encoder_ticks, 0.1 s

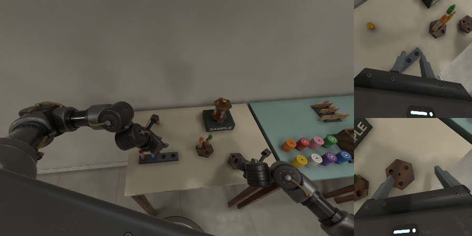R joints 23 33 -51 109 -52 -80 -61, 479 -229 53, 54 -14 -83, -25 -97 0, 105. L joints 51 43 -74 131 -68 -53 -57, 439 167 159, 47 -29 -83, -53 -85 0, 36. Torso joints 916. Base. Head 15 51. Camera 124 18 756, 61 16 -78, 25 -97 0
2312,2421,1469,3290,1460,1134,1360,105,2627,2536,1209,3533,1274,1447,1396,36,916,0,0,2048,2215,2631

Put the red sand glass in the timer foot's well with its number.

2313,2421,1467,3290,1462,1134,1360,105,2544,2642,1230,3588,1357,1408,1355,36,916,0,0,2048,2214,2631
